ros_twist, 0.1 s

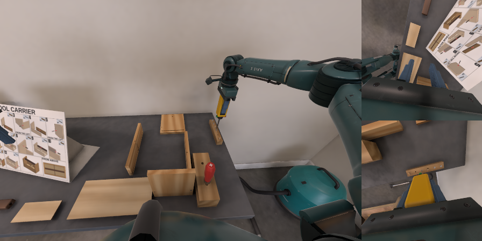R 587 -321 192, 0 0 -100, 99 -15 0, 42. L 416 411 282, -1 0 -100, 100 -4 -1, 40. Base. Head -11 40. Camera 112 -17 553, 75 -15 -64, -20 -98 0

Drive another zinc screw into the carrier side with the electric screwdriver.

right_twist: {linear: {x: 0.000, y: 0.000, z: 0.000}, angular: {x: 0.00, y: 0.00, z: 0.00}}
right_gripper: {position: 0.032}
left_twist: {linear: {x: 0.000, y: 0.000, z: 0.000}, angular: {x: 0.00, y: 0.00, z: 0.00}}
left_gripper: {position: 0.040}
cmd_vel: {linear: {x: 0.000, y: 0.000}, angular: {z: 0.00}}
head: {pan: 0.00, tilt: 0.00}
